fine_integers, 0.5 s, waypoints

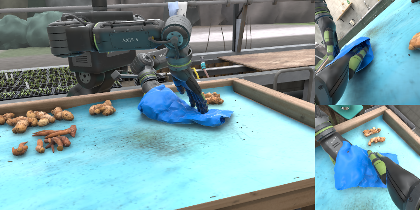R 509 -323 932, -37 -23 -90, 34 87 -36, 29, tips 56 104 74, 27 141 99, 5 154 102, -17 143 100, -40 123 85. L 437 -279 862, 21 -16 -97, -75 60 -26, 32, tips 54 -102 79, 26 -143 97, 4 -155 101, -18 -144 98, -39 -123 85. Camera 843 -971 1181, -48 82 -31, 87 49 -5
50933,-32280,93236,-5822,-27238,4474,2850,5576,10405,7417,2660,14145,9909,468,15365,10165,-1683,14273,9975,-3974,12277,8512,43652,-27886,86156,-12999,27062,-3514,3198,5424,-10192,7858,2623,-14305,9739,393,-15475,10084,-1752,-14421,9831,-3946,-12268,8511

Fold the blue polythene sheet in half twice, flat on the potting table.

50953,-32170,93666,-5836,-26638,4659,2855,5581,10427,7432,2632,14189,9881,484,15373,10160,-1708,14256,9993,-3973,12275,8515,43699,-27816,85849,-13014,27159,-3294,3077,5452,-10178,7867,2719,-14100,9968,416,-15376,10213,-1759,-14261,9934,-3949,-12214,8583
